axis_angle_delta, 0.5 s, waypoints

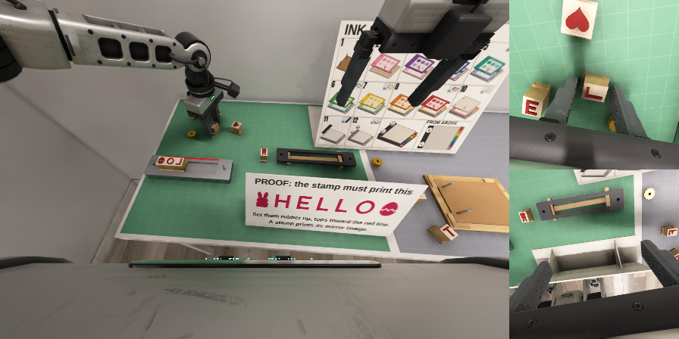R 349 -202 245, 0 0 -100, 0 -100 0, 110. L 507 134 28, 0 0 -100, -92 40 0, 42. Base. Head 0 59. Camera 108 0 418, 52 0 -86, 0 -100 0

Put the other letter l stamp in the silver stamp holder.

right position: 0.0 0.0 0.0
left position: 0.1 0.0 -0.2; rotation: 0.10 -0.99 0.10 0.2; gripper: 3.7
base: 0.0 0.0 0.0
